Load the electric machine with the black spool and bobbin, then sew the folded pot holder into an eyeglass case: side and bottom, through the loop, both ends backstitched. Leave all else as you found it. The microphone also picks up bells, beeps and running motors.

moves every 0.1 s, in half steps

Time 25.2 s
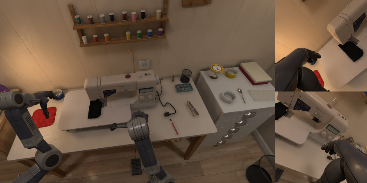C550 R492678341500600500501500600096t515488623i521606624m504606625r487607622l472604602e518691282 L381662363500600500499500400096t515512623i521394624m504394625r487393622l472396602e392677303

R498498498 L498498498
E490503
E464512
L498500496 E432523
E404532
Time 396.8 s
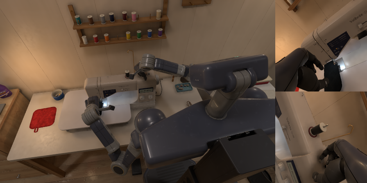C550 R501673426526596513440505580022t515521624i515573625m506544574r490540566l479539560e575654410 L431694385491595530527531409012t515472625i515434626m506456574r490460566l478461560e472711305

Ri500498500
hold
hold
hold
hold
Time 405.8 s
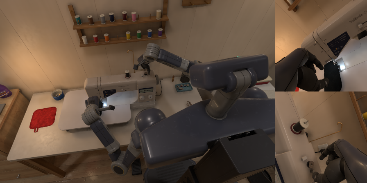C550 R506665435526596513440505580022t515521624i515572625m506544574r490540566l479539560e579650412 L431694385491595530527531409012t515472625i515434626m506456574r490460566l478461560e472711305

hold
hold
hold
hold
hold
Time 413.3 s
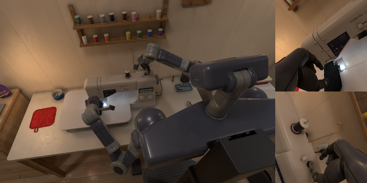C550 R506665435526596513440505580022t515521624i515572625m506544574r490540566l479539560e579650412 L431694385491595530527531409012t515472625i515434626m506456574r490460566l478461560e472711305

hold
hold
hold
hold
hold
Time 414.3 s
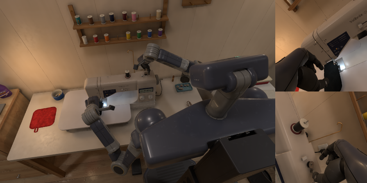C550 R506665435526596513440505580022t515521624i515572625m506544574r490540566l479539560e579650412 L431694385491595530527531409012t515472625i515434626m506456574r490460566l478461560e472711305

hold
hold
hold
hold
hold
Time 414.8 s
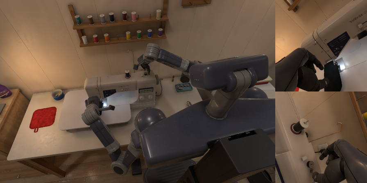C550 R506665435526596513440505580022t515521624i515572625m506544574r490540566l479539560e579650412 L431694385491595530527531409012t515472625i515434626m506456574r490460566l478461560e472711305

hold
hold
hold
hold
hold
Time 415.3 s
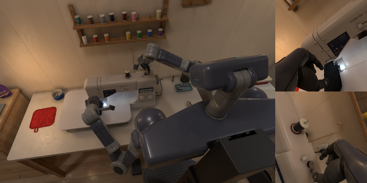C550 R506665435526596513440505580022t515521624i515572625m506544574r490540566l479539560e579650412 L431694385491595530527531409012t515472625i515434626m506456574r490460566l478461560e472711305

hold
hold
hold
hold
hold
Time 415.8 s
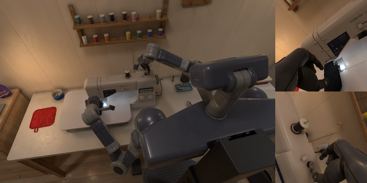C550 R506665435526596513440505580022t515521624i515572625m506544574r490540566l479539560e579650412 L431694385491595530527531409012t515472625i515434626m506456574r490460566l478461560e472711305

hold
hold
hold
hold
hold
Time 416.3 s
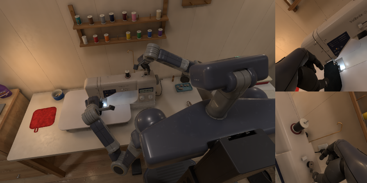C550 R506665435526596513440505580022t515521624i515572625m506544574r490540566l479539560e579650412 L431694385491595530527531409012t515472625i515434626m506456574r490460566l478461560e472711305

hold
hold
hold
hold
hold
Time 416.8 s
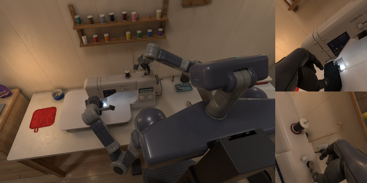C550 R506665435526596513440505580022t515521624i515572625m506544574r490540566l479539560e579650412 L431694385491595530527531409012t515472625i515434626m506456574r490460566l478461560e472711305

hold
hold
hold
hold
hold
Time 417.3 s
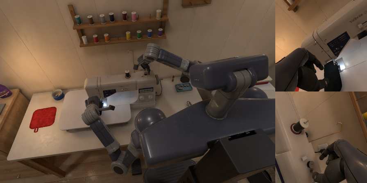C550 R506665435526596513440505580022t515521624i515572625m506544574r490540566l479539560e579650412 L431694385491595530527531409012t515472625i515434626m506456574r490460566l478461560e472711305

hold
hold
hold
hold
hold
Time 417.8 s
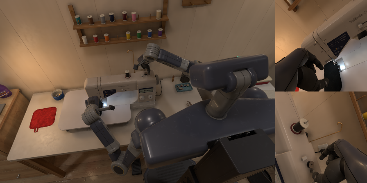C550 R506665435526596513440505580022t515521624i515572625m506544574r490540566l479539560e579650412 L431694385491595530527531409012t515472625i515434626m506456574r490460566l478461560e472711305

hold
hold
hold
hold
hold
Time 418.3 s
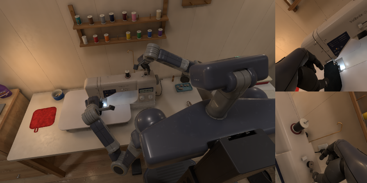C550 R506665435526596513440505580022t515521624i515572625m506544574r490540566l479539560e579650412 L431694385491595530527531409012t515472625i515434626m506456574r490460566l478461560e472711305

hold
hold
hold
hold
hold
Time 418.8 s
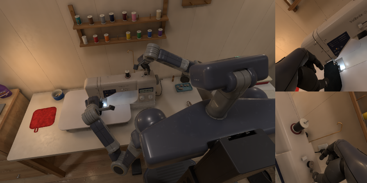C550 R506665435526596513440505580022t515521624i515572625m506544574r490540566l479539560e579650412 L431694385491595530527531409012t515472625i515434626m506456574r490460566l478461560e472711305

hold
hold
hold
hold
hold
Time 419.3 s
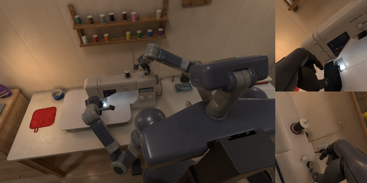C550 R506665435526596513440505580022t515521624i515572625m506544574r490540566l479539560e579650412 L431694385491595530527531409012t515472625i515434626m506456574r490460566l478461560e472711305

hold
hold
hold
hold
hold
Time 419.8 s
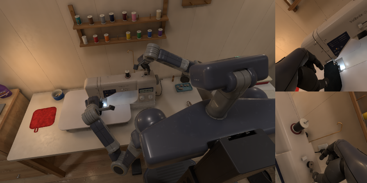C550 R506665435526596513440505580022t515521624i515572625m506544574r490540566l479539560e579650412 L431694385491595530527531409012t515472625i515434626m506456574r490460566l478461560e472711305

hold
hold
hold
hold
hold
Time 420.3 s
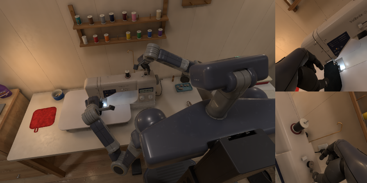C550 R506665435526596513440505580022t515521624i515572625m506544574r490540566l479539560e579650412 L431694385491595530527531409012t515472625i515434626m506456574r490460566l478461560e472711305

hold
hold
hold
hold
hold
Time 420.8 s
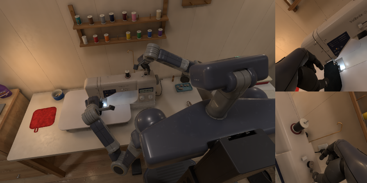C550 R506665435526596513440505580022t515521624i515572625m506544574r490540566l479539560e579650412 L431694385491595530527531409012t515472625i515434626m506456574r490460566l478461560e472711305

hold
hold
hold
hold
hold
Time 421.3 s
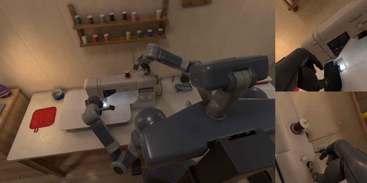C550 R506665435526596513440505580022t515521624i515572625m506544574r490540566l479539560e579650412 L431694385491595530527531409012t515472625i515434626m506456574r490460566l478461560e472711305

hold
hold
hold
hold
hold
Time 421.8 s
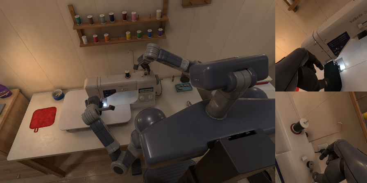C550 R506665435526596513440505580022t515521624i515572625m506544574r490540566l479539560e579650412 L431694385491595530527531409012t515472625i515434626m506456574r490460566l478461560e472711305

hold
hold
hold
hold
hold
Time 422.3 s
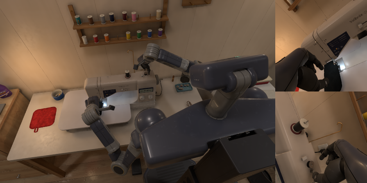C550 R506665435526596513440505580022t515521624i515572625m506544574r490540566l479539560e579650412 L431694385491595530527531409012t515472625i515434626m506456574r490460566l478461560e472711305

hold
hold
hold
hold
hold
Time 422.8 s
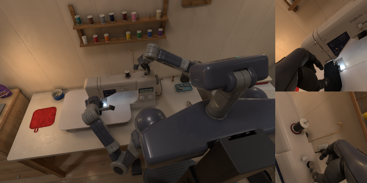C550 R506665435526596513440505580022t515521624i515572625m506544574r490540566l479539560e579650412 L431694385491595530527531409012t515472625i515434626m506456574r490460566l478461560e472711305

hold
hold
hold
hold
hold
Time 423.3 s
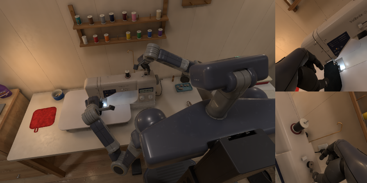C550 R506665435526596513440505580022t515521624i515572625m506544574r490540566l479539560e579650412 L431694385491595530527531409012t515472625i515434626m506456574r490460566l478461560e472711305

hold
hold
hold
hold
hold
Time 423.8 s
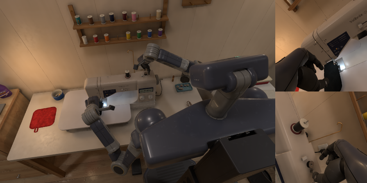C550 R506665435526596513440505580022t515521624i515572625m506544574r490540566l479539560e579650412 L431694385491595530527531409012t515472625i515434626m506456574r490460566l478461560e472711305

hold
hold
hold
hold
hold
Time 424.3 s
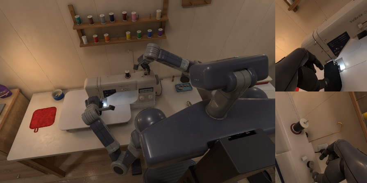C550 R506665435526596513440505580022t515521624i515572625m506544574r490540566l479539560e579650412 L431694385491595530527531409012t515472625i515434626m506456574r490460566l478461560e472711305

hold
hold
hold
hold
hold
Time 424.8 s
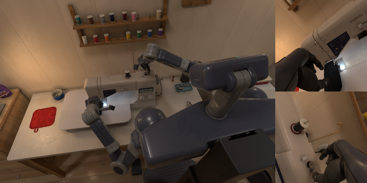C550 R506665435526596513440505580022t515521624i515572625m506544574r490540566l479539560e579650412 L431694385491595530527531409012t515472625i515434626m506456574r490460566l478461560e472711305

hold
hold
hold
hold
hold
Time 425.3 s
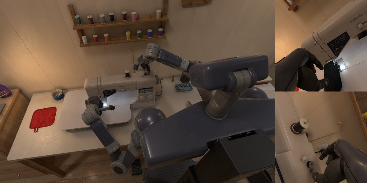C550 R506665435526596513440505580022t515521624i515572625m506544574r490540566l479539560e579650412 L431694385491595530527531409012t515472625i515434626m506456574r490460566l478461560e472711305

hold
hold
hold
hold
hold
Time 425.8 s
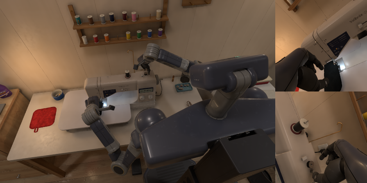C550 R506665435526596513440505580022t515521624i515572625m506544574r490540566l479539560e579650412 L431694385491595530527531409012t515472625i515434626m506456574r490460566l478461560e472711305

hold
hold
hold
hold
hold
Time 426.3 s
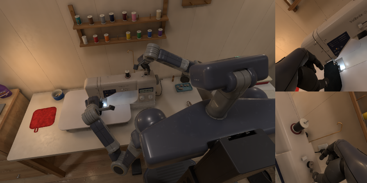C550 R506665435526596513440505580022t515521624i515572625m506544574r490540566l479539560e579650412 L431694385491595530527531409012t515472625i515434626m506456574r490460566l478461560e472711305

hold
hold
hold
hold
hold
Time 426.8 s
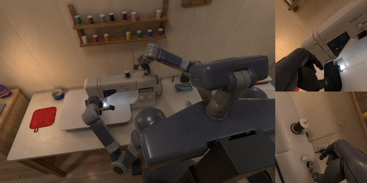C550 R506665435526596513440505580022t515521624i515572625m506544574r490540566l479539560e579650412 L431694385491595530527531409012t515472625i515434626m506456574r490460566l478461560e472711305

hold
hold
hold
hold
hold
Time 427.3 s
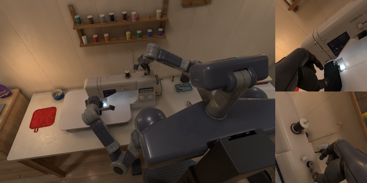C550 R506665435526596513440505580022t515521624i515572625m506544574r490540566l479539560e579650412 L431694385491595530527531409012t515472625i515434626m506456574r490460566l478461560e472711305

hold
hold
hold
hold
hold
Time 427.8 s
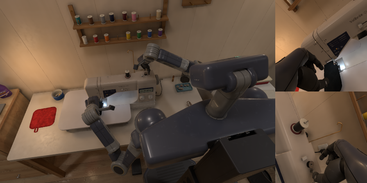C550 R506665435526596513440505580022t515521624i515572625m506544574r490540566l479539560e579650412 L431694385491595530527531409012t515472625i515434626m506456574r490460566l478461560e472711305

R503500497
R501500488
R500500482
R499500475
R500502473
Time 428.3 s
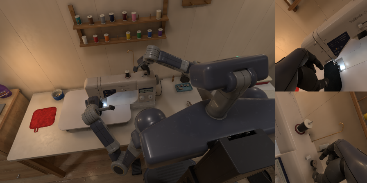C550 R506666431526596513440505580022t515521624i515572625m506544574r490540566l479539560e578651412 L431694385491595530527531409012t515472625i515434626m506456574r490460566l478461560e472711305

R499506475
R501508478
R502510482
R501512486
R502514490
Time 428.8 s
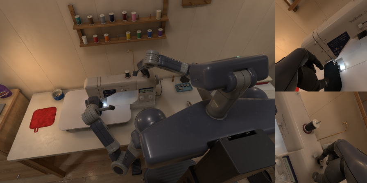C550 R505669426526596513440505580022t515521624i515572625m506544574r490540566l479539560e577653411 L431694385491595530527531409012t515472625i515434626m506456574r490460566l478461560e472711305

R504514493
R503514497
R502512498
R504508499
hold
